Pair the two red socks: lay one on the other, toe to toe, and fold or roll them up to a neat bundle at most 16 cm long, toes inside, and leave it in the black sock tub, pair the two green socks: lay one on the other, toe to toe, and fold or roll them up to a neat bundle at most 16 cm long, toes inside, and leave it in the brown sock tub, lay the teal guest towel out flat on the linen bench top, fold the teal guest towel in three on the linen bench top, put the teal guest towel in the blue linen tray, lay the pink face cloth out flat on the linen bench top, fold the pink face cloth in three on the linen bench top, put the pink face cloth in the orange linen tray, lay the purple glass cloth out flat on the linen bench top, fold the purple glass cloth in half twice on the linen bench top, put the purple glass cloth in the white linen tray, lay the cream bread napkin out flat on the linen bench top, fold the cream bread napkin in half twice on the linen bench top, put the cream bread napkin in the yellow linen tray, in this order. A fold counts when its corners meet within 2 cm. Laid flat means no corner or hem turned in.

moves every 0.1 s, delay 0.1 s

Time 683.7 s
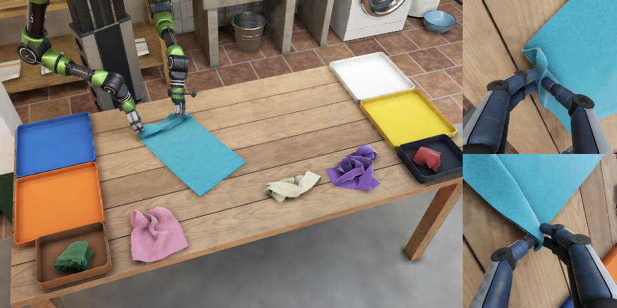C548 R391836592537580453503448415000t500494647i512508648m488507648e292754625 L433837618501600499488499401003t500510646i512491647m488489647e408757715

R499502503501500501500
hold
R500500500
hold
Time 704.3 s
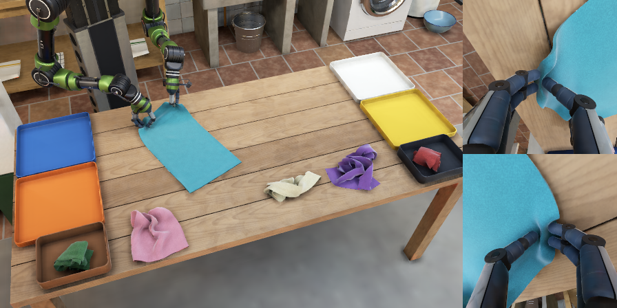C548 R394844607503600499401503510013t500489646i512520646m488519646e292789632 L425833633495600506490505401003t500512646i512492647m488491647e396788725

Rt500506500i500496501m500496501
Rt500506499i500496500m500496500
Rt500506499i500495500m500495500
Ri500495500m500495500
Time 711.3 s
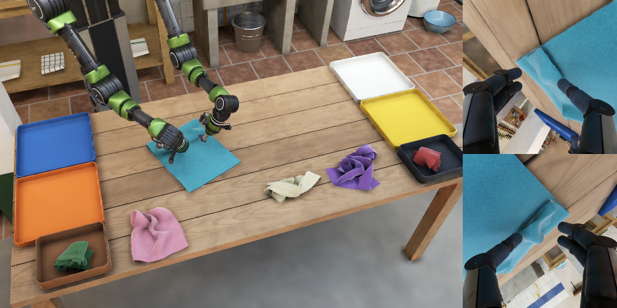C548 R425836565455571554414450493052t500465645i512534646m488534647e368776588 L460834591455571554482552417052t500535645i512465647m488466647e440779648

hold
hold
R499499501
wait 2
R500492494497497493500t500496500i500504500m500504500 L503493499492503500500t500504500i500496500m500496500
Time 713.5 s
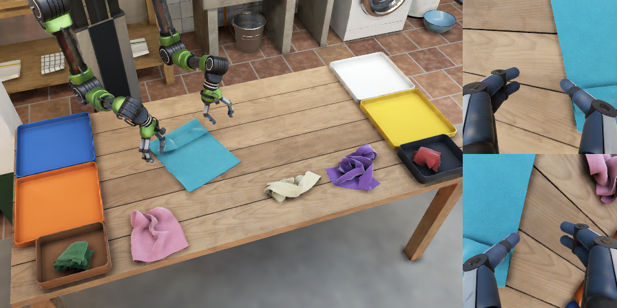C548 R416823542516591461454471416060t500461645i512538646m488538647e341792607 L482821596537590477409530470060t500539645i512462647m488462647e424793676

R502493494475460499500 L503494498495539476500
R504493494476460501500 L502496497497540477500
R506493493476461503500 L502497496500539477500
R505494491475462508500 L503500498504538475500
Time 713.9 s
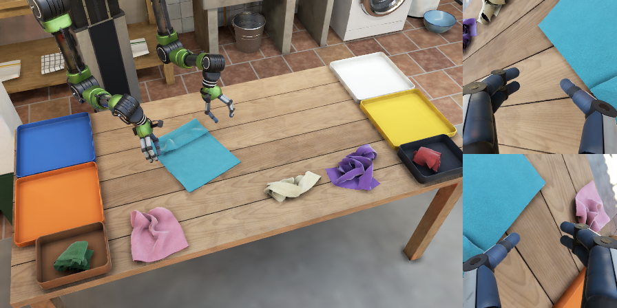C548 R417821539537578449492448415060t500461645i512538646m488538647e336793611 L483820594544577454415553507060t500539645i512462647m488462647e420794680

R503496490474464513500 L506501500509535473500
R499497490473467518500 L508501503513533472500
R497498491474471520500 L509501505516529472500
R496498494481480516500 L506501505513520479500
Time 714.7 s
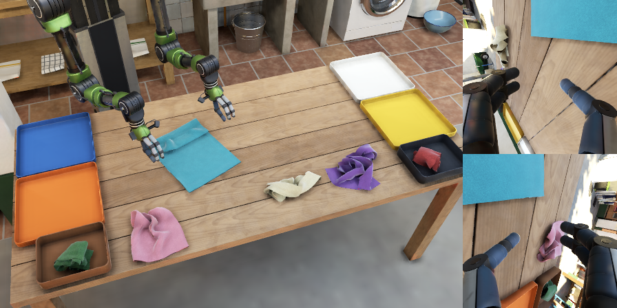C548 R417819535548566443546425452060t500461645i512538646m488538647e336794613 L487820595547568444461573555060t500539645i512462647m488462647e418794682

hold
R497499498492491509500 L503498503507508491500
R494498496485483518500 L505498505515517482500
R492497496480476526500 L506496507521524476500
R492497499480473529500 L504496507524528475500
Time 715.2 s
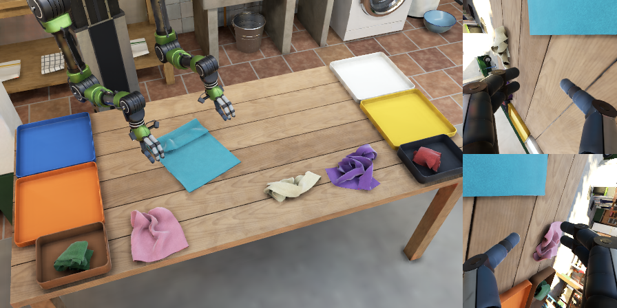C548 R417819534548566442555426461060t500461645i512538646m488538647e336794613 L488820595548568444470572562060t500539645i512462647m488462647e417794682

R493499503484471530500 L500496505525531478500
R494502507488469530500 L496498503525533481500
R496506512494466529500 L490501499525535487500
R499509515499464527500 L487504497524537491500
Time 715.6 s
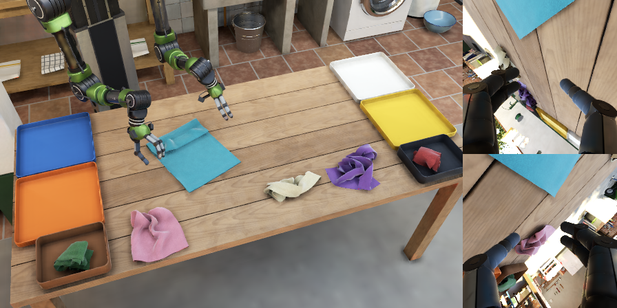C548 R415819534545569444583444497060t500461645i512538646m488538647e337794614 L489819597547570447512555583060t500539645i512462647m488462647e416795682

R504510514502462526500 L486505493523539495500
R508509511503461525500 L488506491523540496500
R510507507503461524500 L491505489523540496500
R511505504502460523500 L494505489524540496500
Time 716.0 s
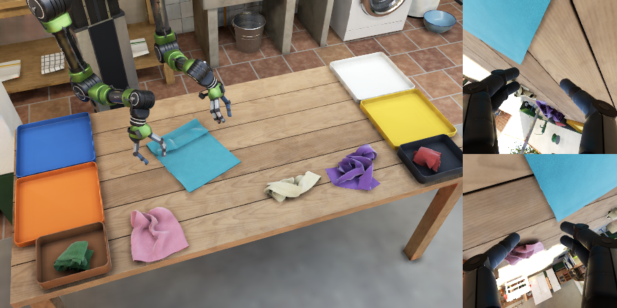C548 R416822538542582461589470534060t500461645i512538646m488538647e339793613 L485821595531581450551531581060t500539645i512462647m488462647e417794681

R511503501501460523500 L497503491524540496500
R509502499500460523500 L499503493524540495500
R506500497499460524500 L501502496524539495500
R502501497499460524500 L502502499524539494500
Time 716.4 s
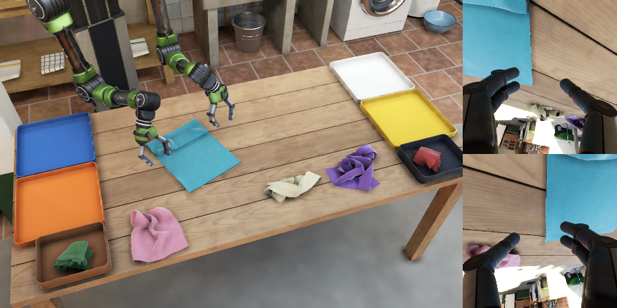C548 R419824539532592480571491570060t500461645i512538646m488538647e344792610 L483823592514592463583509556060t500539645i512462647m488462647e420793675

R498501497499460524500 L503502503525538494500
R495503498499461524500 L503504506525539493500
R496505501500460522500 L500506506523540495500
R499507505502459520500 L495507503520541497500
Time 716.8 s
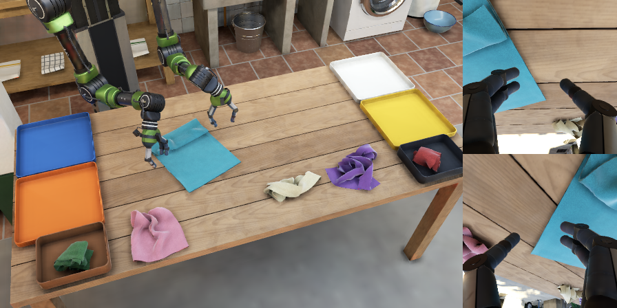C548 R419825539513599489534506594060t500461645i512538646m488538647e347791608 L484824592509598485599494516060t500539645i512462647m488462647e421792671

R506509510504457515500 L488509496516542500500
R514510514505456511500 L483510489512544503500
R522509517506455505500 L478509482506545505500
R527507519506456501500 L475507477502544506500
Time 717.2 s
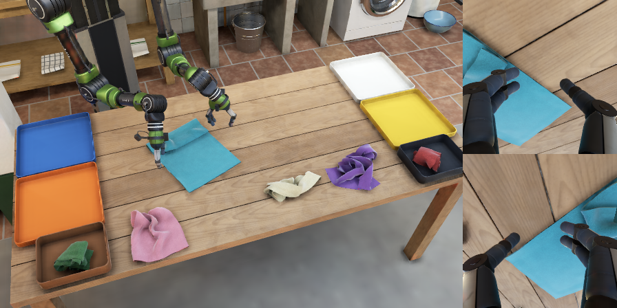C548 R420828541497600495487505599060t500461645i512538646m488538647e348791608 L481827592506600502595494469060t500539645i512462647m488462647e421792671

R527503517504462498500 L476504477498538505500
R523501514503471496500 L480502481497529503500
R515499510502482496500 L487500488497518502500
R507499506501491497500
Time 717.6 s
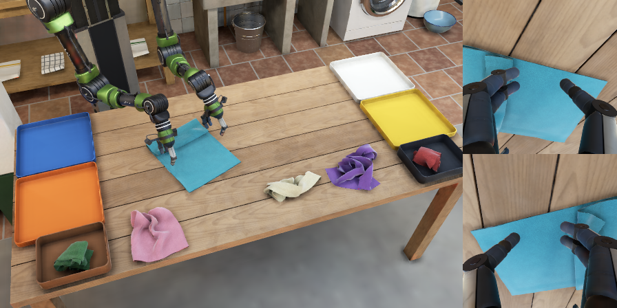C548 R429830547498600499446500584060t500461645i512538646m488538647e349790608 L474829585502600501573500431060t500539645i512462647m488462647e421792671

hold
hold
hold
hold
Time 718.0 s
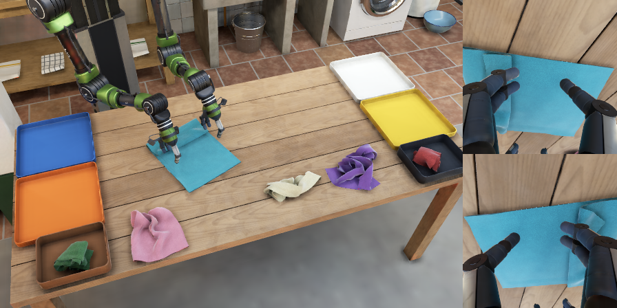C548 R431830548500600500439500579060t500461645i512538646m488538647e348791608 L472829583501600500567499426060t500539645i512462647m488462647e421792671

R499504501 L499505499500501500500
R498510501500499500500 L498511498
R497518502 L497519496
R497524502499498500500 L496525496499501500500
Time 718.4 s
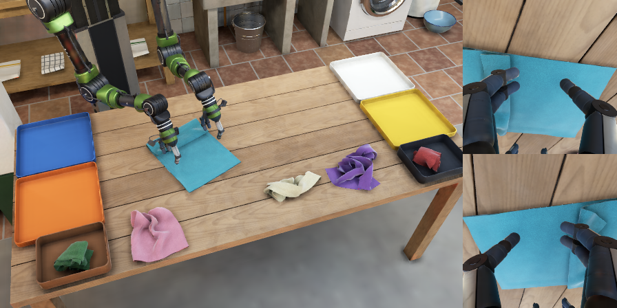C548 R430832548500600500439500579060t500461645i512538646m488538647e348791608 L472831583501600500566499425060t500539645i512462647m488462647e421792671

R497529502 L497529497
R498530502499499499500 L498530499499501499500
R499526501 L499526500
R499520501 L499520501
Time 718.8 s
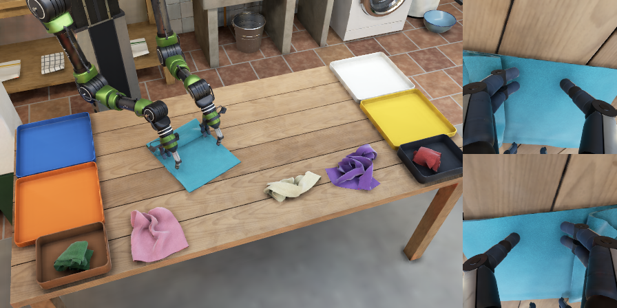C548 R430841549500600499438501578060t500461645i512538646m488538647e346791609 L471840581501600499566499425060t500539645i512462647m488462647e420793672

hold
L499505501
R499502501
hold
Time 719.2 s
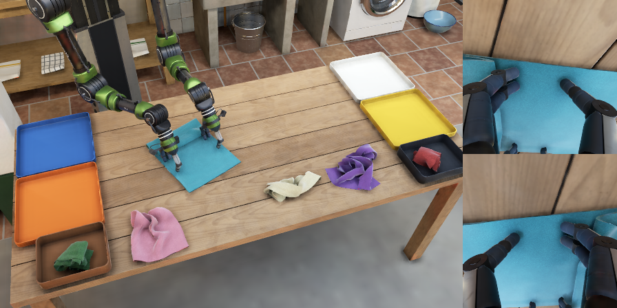C548 R430844549501600499438501578060t500461645i512538646m488538646e346791610 L471844581501600499565498424060t500539645i512462647m488462647e420793672

Lm500499500
Li500499500
Rt500504500i500496500m500496500 Lt500496500i500504500m500504500
Rt500505500i500495500m500495500 Lt500495500i500505500m500505500
Lt500495500
Rt500505500i500495500m500495500 L500501500t500495500i500505500m500505500
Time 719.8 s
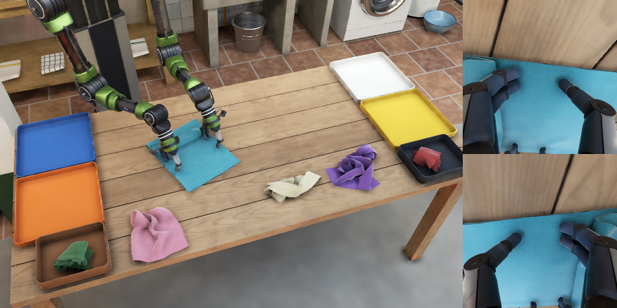C548 R430844549501600499438501578055t500464645i512536646m488536646e346791609 L471844581501600499565499424054t500536645i512464647m488464647e420793672

Rt500505500m500495500 Lt500495500i500505500m500505500
Ri500495500 Lt500495500i500505500m500505500
Rt500505500m500495500 Lt500495500i500505500m500505500
Rt500505500i500496500 Lt500495500i500505500m500505500
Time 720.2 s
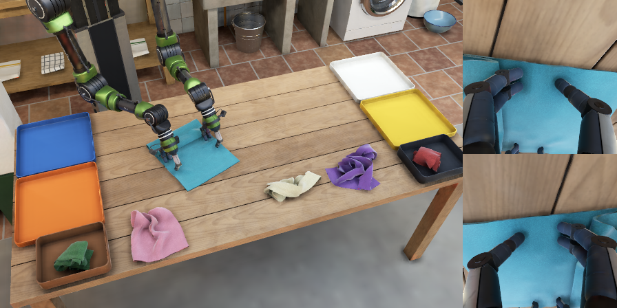C548 R430844549501600499438501578047t500469645i512533646m488533646e346791609 L471844581501600499565499424045t500531645i512468647m488468647e420793672

Ri500496500m500495500 Lt500495500i500505500m500505500
Rt500505500i500496500 Lt500495500i500505500m500505500
Rt500504500i500496500m500496500 Lt500495500i500505500m500505500
Rt500504500i500496500m500496500 Lt500495500i500505500m500505500
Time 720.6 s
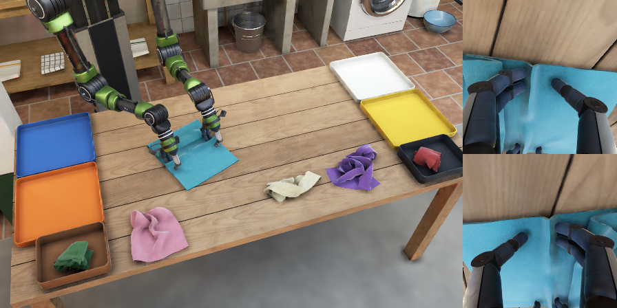C548 R430844549501600499438501578039t500474645i512530646m488530646e346791609 L471844581501600499565498424035t500525645i512472647m488472647e420793672

Rt500504500i500496500m500496500 Lt500495500i500505500m500505500
Rt500504500i500496500m500496500 Lt500495500i500505500m500505500
Rt500505500i500496500m500496500 Lt500495500i500505500m500505500
Rt500505500m500496500 Lt500495500i500505500m500505500
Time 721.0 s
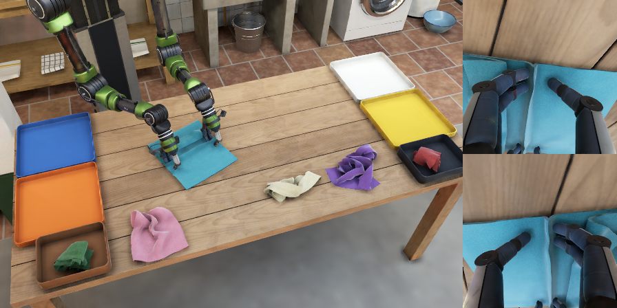C548 R430844549501600499438501578031t500479645i512526646m488527646e346792609 L471844581501600499565498424025t500519646i512477646m488477647e420793672

Rt500505500i500496500m500496500 Lt500495500i500505500m500505500
Rt500505500m500501500 Lt500494500i500505500m500505500
R499501500t500505500i500496500 Lt500494500i500505500m500505500
Rt500505500i500496501 Lt500494500i500505500m500505500
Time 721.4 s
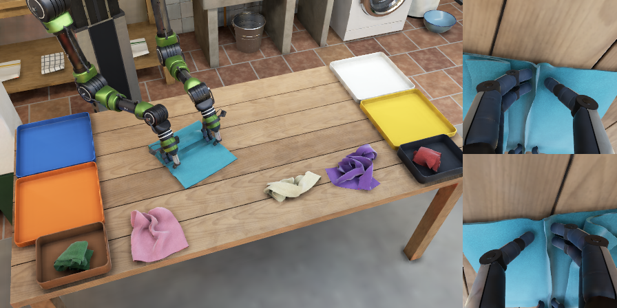C548 R430844549501600499438501578023t500484645i512523646m488525646e346792609 L471844581501600499565498424015t500514646i512481647m488481647e420793672

Rt500505500 Lt500494500i500505500m500505500
Rt500505500i500496501 Lt500493499i500505500m500506500
Rt500505500i500495500 Lt500493499i500505500m500506500
Rt500505500i500494500 Lt500493499i500506499m500506499
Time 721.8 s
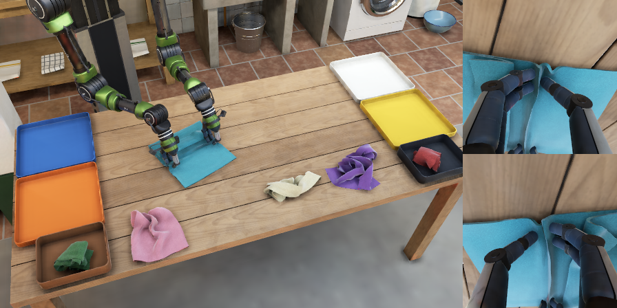C548 R430844549501600499438501578017t500489646i512521647m488526646e346792609 L471844581501600499565498424006t500508646i512486647m488485647e420793672

R499502500t500505500i500494500 Lt500497499i500506499m500507499
Rt500506500i500494500 Lt500498499i500506499m500502499
Rt500506500i500498500 Li500507500
Rt500503499i500496499m500500501 Li500507499m500502499
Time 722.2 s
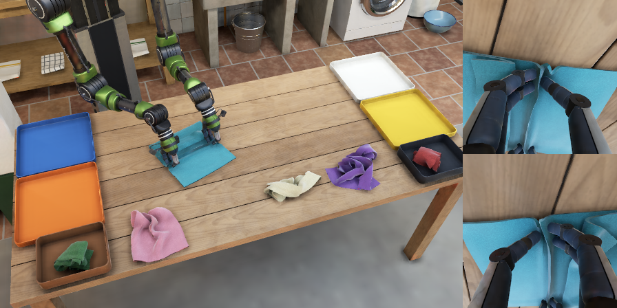C548 R430844549501600499438501578011t500494646i512519648m488526646e346791609 L471844581501600499565498424004t500508647i512488647m488486648e420793672

Rt500505497i500492498m500496500 Lt500496499i500503499m500503499
Rt500508496i500489497m500493499 Lt500493497i500505497m500506498
Lt500489495i500507496m500508497
Li500508497m500509497
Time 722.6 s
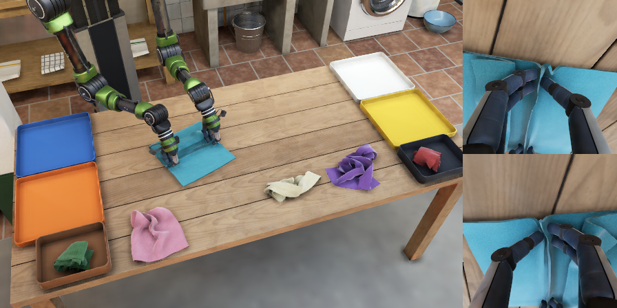C548 R430844548501600499438501578006t500498645i512518647m488523646e346791609 L471844581501600499565498424003t500507646i512489647m488486647e420793672

Rt500506497
hold
R499501500
R499500500 L500500501
L500499501
R499499500
hold
L499499501
hold
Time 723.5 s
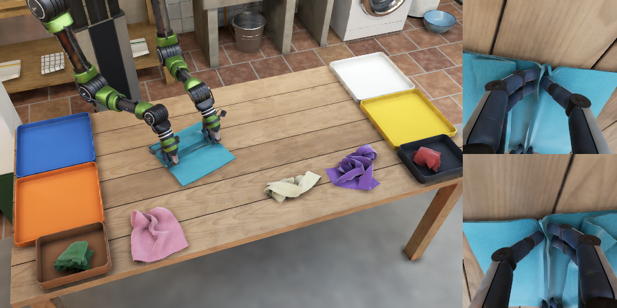C548 R430844548501600499438501578006t500498645i512518647m488523646e346792609 L471844581501600499565498424002t500507646i512489647m488486647e420793672

R498499501 L499498501
R497495502 L498495502
R496490504 L497490504
R495483506 L495484506
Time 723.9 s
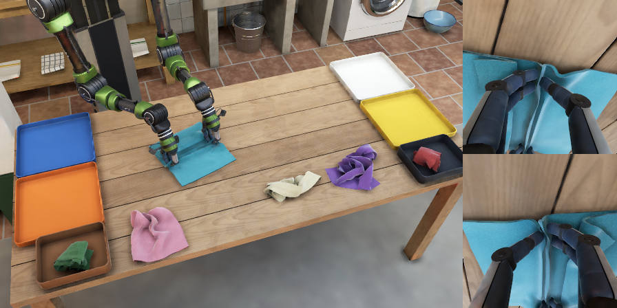C548 R429843549501600499438501578005t500498645i512517647m488523646e345792610 L471843582501600499565498424002t500507646i512489647m488487647e420793673

R494478508 L493478508
R494476509 L493476508
R494477508 L493477508
R495481507 L494481506
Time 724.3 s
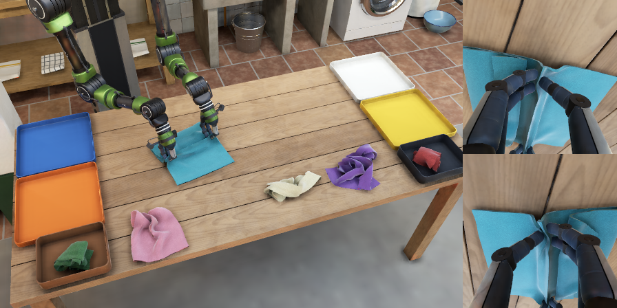C548 R428836551501600499438502578005t500498645i512517647m488523646e344792611 L469836584501600499566498424001t500507646i512489647m488487647e419793674

R496485505 L495486505
L497491503
R498495502
hold
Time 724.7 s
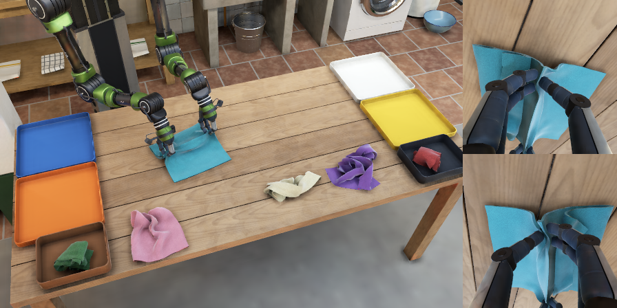C548 R427832552501600499438501578005t500498645i512517647m488523646e343792612 L468832585501600499565498424001t500507646i512489647m488487647e418793675

hold
hold
R495494506 L495494507
R491489512 L490488513
R485482520 L484480522
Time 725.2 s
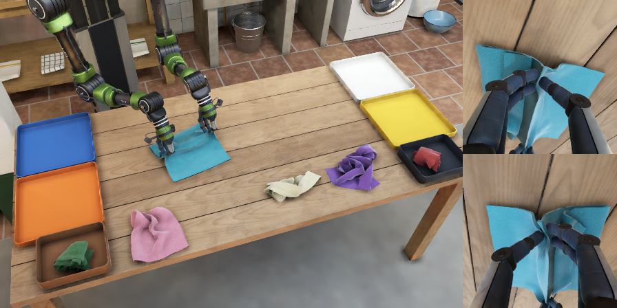C548 R426831553501600499438501578005t500498645i512517647m488523646e343793612 L467831586501600499565498424001t500507646i512489647m488487647e418793676

R480477526 L479475528
R476474530501500501500 L476474533501500501500
R474474533 L474474535
R473477534 L472477536
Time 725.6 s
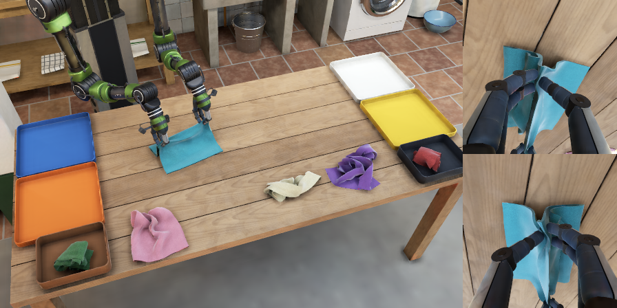C548 R420824561501600499438501578005t500498645i512517647m488523646e337794616 L461824594501600499565498424001t500506646i512489647m488487647e415795682

R472481536 L471479537
R471483537501501500500 L470481538501499500500
R470484538500502500500 L470483539500498500500
R469485539 L468485539500497500500
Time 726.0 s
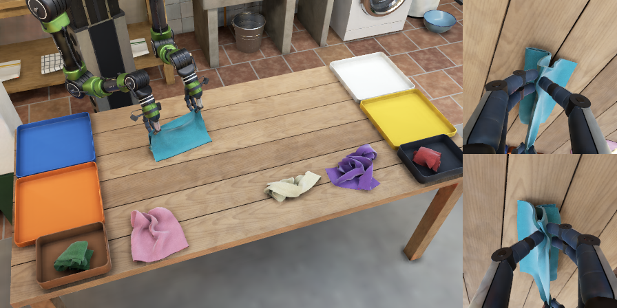C548 R411818572501600500438501579005t500498645i512517647m488523646e329795621 L451817606501600499566499425001t500506646i512489647m488487647e410795692

R468487539500503501500 L468487539
R469489537m500496499 L470489537501498501500
R471491534501503501500 L473491534501498501500
R476494528 L477494528
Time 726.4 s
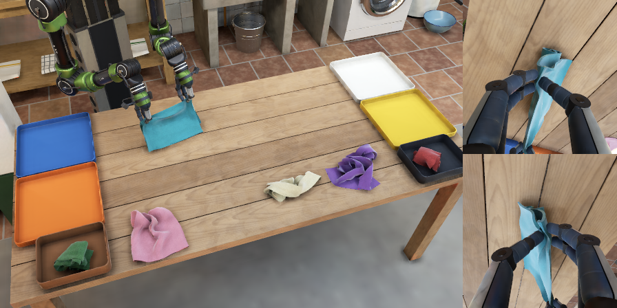C548 R401814584500600499440501580005t500498645i512517647m488523646e318795626 L441813618501600499568499427001t500506646i512489647m488487647e406794705

R482496522 L482496522500498500500
R488498514 L489498514
hold
L498499503
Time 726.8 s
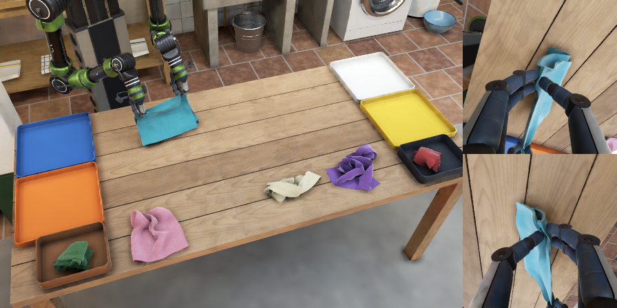C548 R395813591500600500442500581005t500498645i512517647m488523646e311794627 L436812625501600499569499428001t500506646i512489647m488487647e405793713

hold
hold
hold
hold
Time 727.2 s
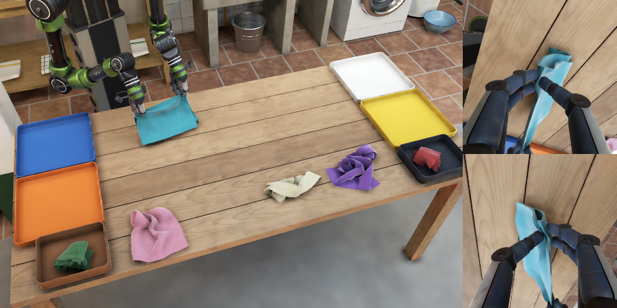C548 R395813591500600500442500581005t500498645i512517647m488523646e310794628 L436812625501600499569499428001t500506646i512489647m488487647e405793714

hold
hold
hold
R500497500 L500497501
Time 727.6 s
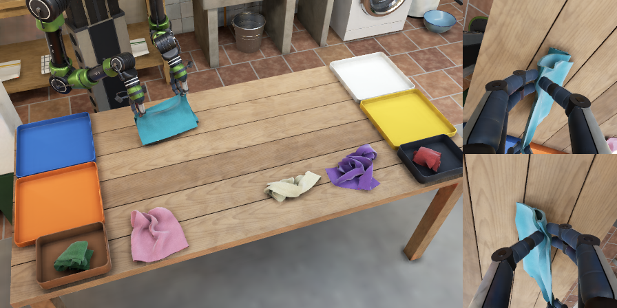C548 R395813591500600500442500581005t500498645i512517647m488523646e310794628 L436812625501600499569499428001t500506646i512489647m488487647e405793714

R500492500e501496500 L500492501e500496498
R499485500e500488500 L499486501e500489498
R499478501e500480500 L499479501e500480499
R499472501e500475500 L499473501e500475498
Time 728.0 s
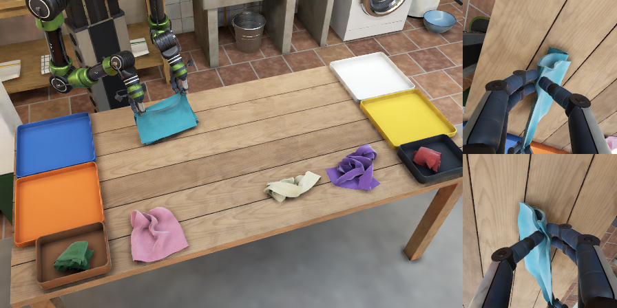C548 R395810591500600500442500581005t500498645i512517647m488523646e311793627 L436809625501600499569499428001t500506646i512489647m488487647e405791714

R499467501e502473499 L500467501e501473496
R499466501e502472499 L500466500e501473496
R500468500e501472499 L500468500e501472497
R500470500e500472500 L499470500e500472498
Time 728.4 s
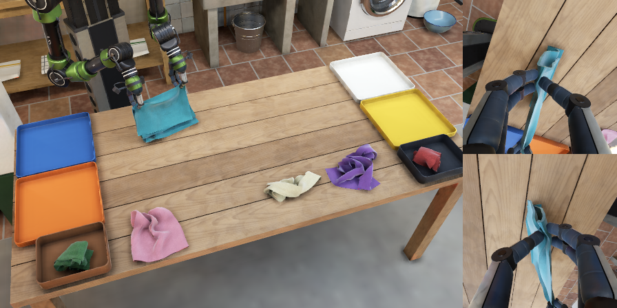C548 R395800591500600500442500581005t500498645i512517647m488523646e311785627 L436799625501600499569499428001t500506646i512489647m488487647e405783713

R500471500e500472500 L499471501e500472499
R499472501e499472500 L499472501e500472500
R499472501e499472500 L499472501e500472500
R499471501e499472500 L499471501e500472499
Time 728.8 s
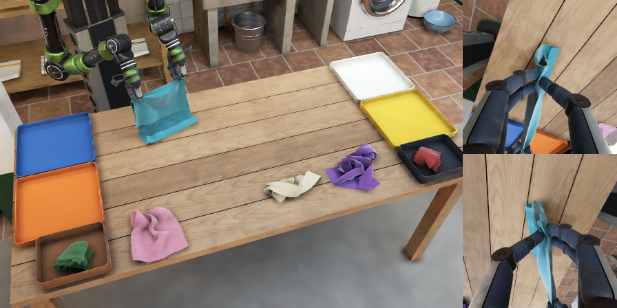C548 R395791591500600500442500581005t500498645i512517647m488523646e312776627 L436790625501600499569499428001t500506646i512489647m488487647e405774713

R499472501e499472500 L500472501e500472500
R499472500e499472500 L500472501e500472499
R499472500e499472500 L500472501e500472499
R499473500e499472500 L499472501e500472500
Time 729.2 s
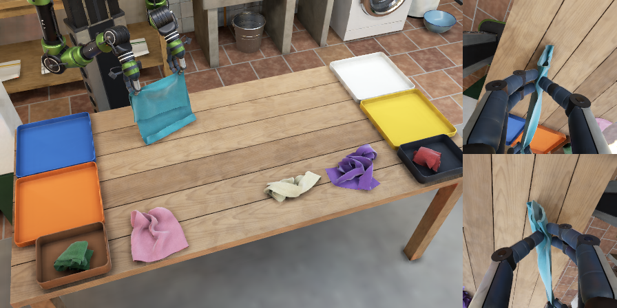C548 R395782591500600500442500581005t500498645i512517647m488523646e312767627 L436781625501600499569499428001t500506646i512489647m488487647e405765713

R500472501e499472500 L499472501e500472499
R500472501e499472500 L499472501e500472499
R500471501e500472500 L499472501e500472499
R499472501e499472500 L500472500e500472499
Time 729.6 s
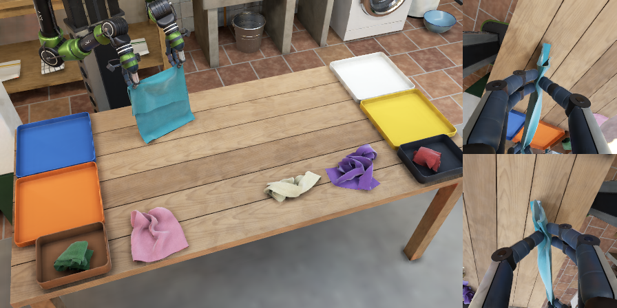C548 R395773591500600500442500581005t500498645i512517647m488523646e312758627 L436772625501600499569499428001t500506646i512489647m488487647e405756713

R499473501e498472501 L500473500e500472500
R499477501e496471501 L500477500e499471502
R499483500e496476501 L499483501e499476503
R499490500 L499490501
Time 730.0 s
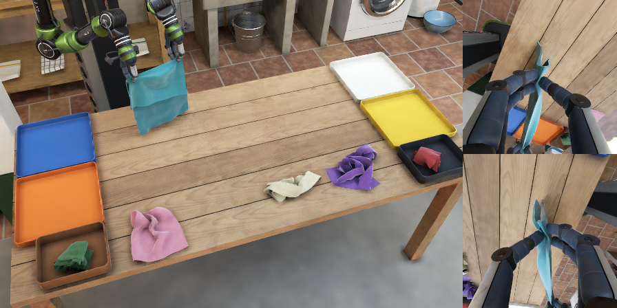C548 R395765591500600500442500581005t500498645i512517647m488523646e311749627 L436764625501600499569499428001t500506646i512489647m488487647e405747713

hold
hold
hold
hold
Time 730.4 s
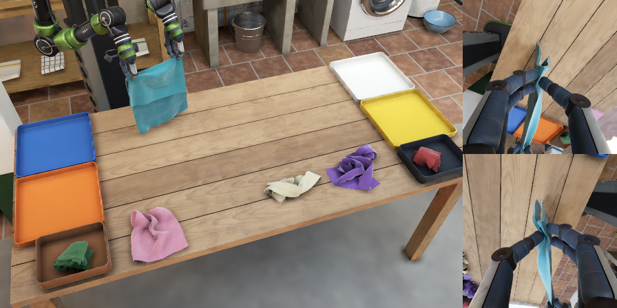C548 R395763591500600500442500581005t500498645i512517647m488523646e311745627 L436762625501600499569499428001t500506646i512489647m488487647e405744714

hold
hold
hold
hold
